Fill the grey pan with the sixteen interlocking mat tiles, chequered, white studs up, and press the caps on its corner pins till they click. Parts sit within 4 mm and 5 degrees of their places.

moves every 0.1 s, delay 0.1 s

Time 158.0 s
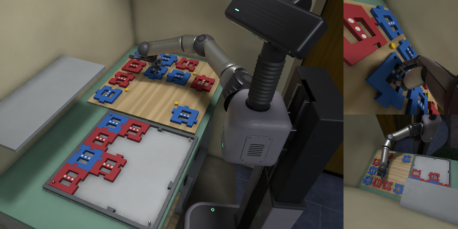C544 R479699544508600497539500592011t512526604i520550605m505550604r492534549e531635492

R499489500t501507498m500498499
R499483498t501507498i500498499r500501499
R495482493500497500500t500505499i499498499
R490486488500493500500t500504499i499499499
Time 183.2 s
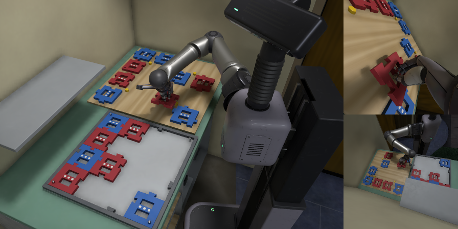C544 R494689469506600499532499595010t515536604i517559607m503558609r492534554e536630493

R509501467500512499500e490484494
R506501478499508500500e498490497
R503502479498505499500e497485495
R501504475497502498500e490453479
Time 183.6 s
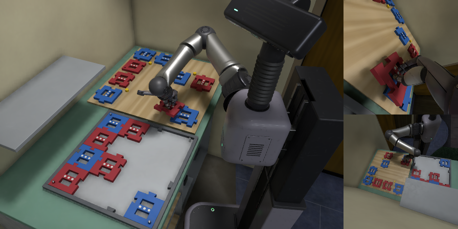C544 R497689460506600498542499591010t515536604i517559607m503558609r492534554e529624489

R502502481499505499500e490422459
R503499487501507500500e495416450
R506497488501510501500e499426444
R510499477500512501500e496434429
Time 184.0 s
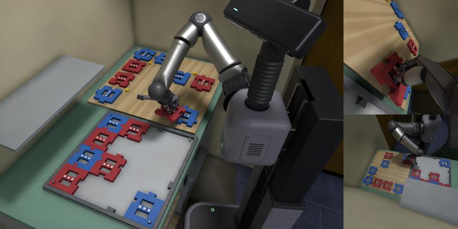C544 R499690454507600497547499588010t515536604i517559607m503558609r492534554e522600473

R514502466500515501500e493442415
R517502457501517500500e495453411
R519502454501517500500e500467420
R517502459500515500500e505479438
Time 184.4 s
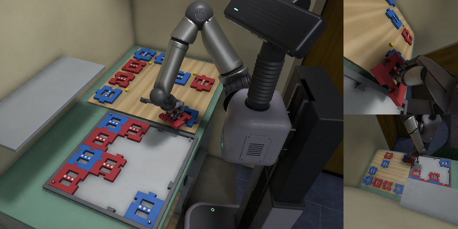C544 R504690442506600497561499579010t515536604i517559607m503558609r492534554e517585444

R513502467500513500500e507486456
R508502477500509500500e508491475
Re508494490
hold
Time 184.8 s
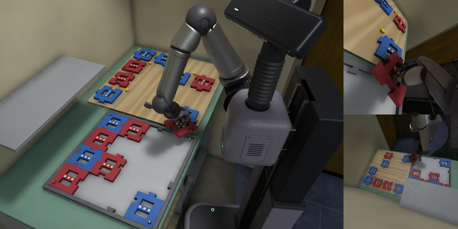C544 R508690433505600497570499571010t515536604i517559607m503558609r492534554e517582431

hold
hold
hold
B500501502
B501503505
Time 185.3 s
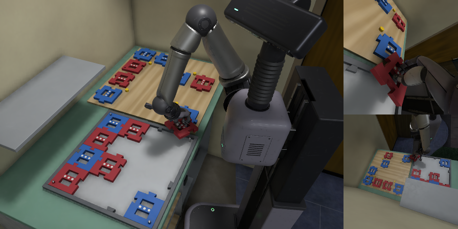C544 R508690433505600496570499571010t515536604i517559607m503558609r492534554e517582431

B502506509
B503508512
B503509514
B504508515
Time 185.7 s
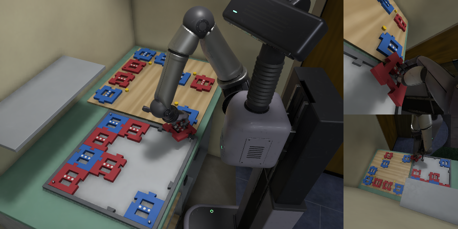C544 R505690427505600497568499573010t515536604i517559607m503558609r492534554e515582426

B504507514
B503506511
hold
hold
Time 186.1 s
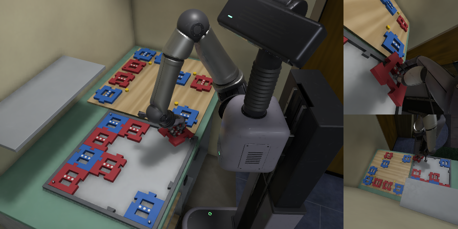C544 R502690423505600497566499575010t515536604i517559607m503558609r492534554e513582423

hold
hold
hold
hold
